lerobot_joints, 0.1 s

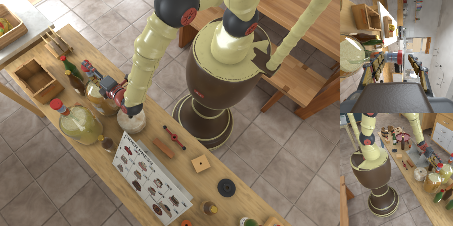R joints 12 19 57 81 -97 76 67, 524 -378 374, 0 -98 -18, 0 -18 98, 76. Torso joints 375. Base. Camera 669 226 1191, -27 -25 -93, -68 74 0
{"j1.pos": 12.2, "j2.pos": 18.7, "j3.pos": 57.3, "j4.pos": 81.0, "j5.pos": -97.5, "j6.pos": 75.7, "j7.pos": 67.4, "grip.pos": 58, "t1.pos": 374.8, "forward.pos": 0.0, "left.pos": 0.0, "turn_left.pos": 0.0}

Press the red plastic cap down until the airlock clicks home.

{"j1.pos": 12.2, "j2.pos": 19.2, "j3.pos": 57.3, "j4.pos": 80.7, "j5.pos": -97.5, "j6.pos": 75.7, "j7.pos": 67.4, "grip.pos": 57, "t1.pos": 374.8, "forward.pos": 0.1, "left.pos": -0.1, "turn_left.pos": 0.0}
